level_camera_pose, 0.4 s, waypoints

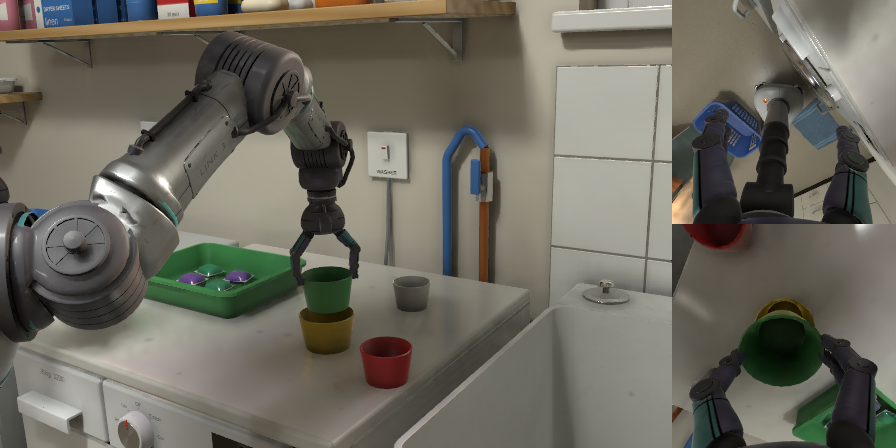R -26 297 919, 0 100 0, -99 0 -16, 60, tips 0 -38 96, 8 33 97, -8 34 97. L -422 230 840, 0 100 0, 99 0 16, 83, tips 0 50 96, 8 -49 97, -8 -49 97. Camera 400, -1 24 97, 100 4 0
R494574480500600500401500484060t500500500i500500500m500500500 L395558460500600500599500516083t500500500i500500500m500500500

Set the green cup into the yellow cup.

R493579480500600500401500484045t500509500i500493500m500493500
